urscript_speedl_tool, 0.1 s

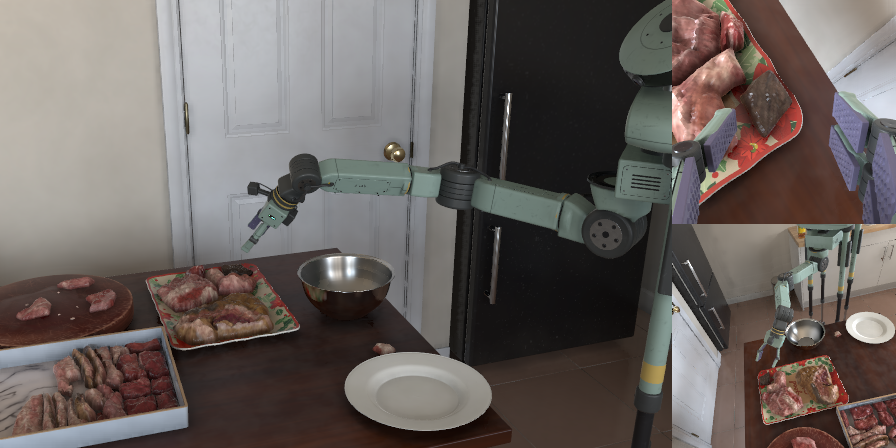R -199 695 1823, -54 76 37, 24 -29 93, 70. Camera 814, 0 34 94, 100 -1 0

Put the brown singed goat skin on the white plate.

speedl(in_tool([-0.008, 0.002, 0.051, -0.01, 0.00, 0.21]), a=5)
rq_move(105)
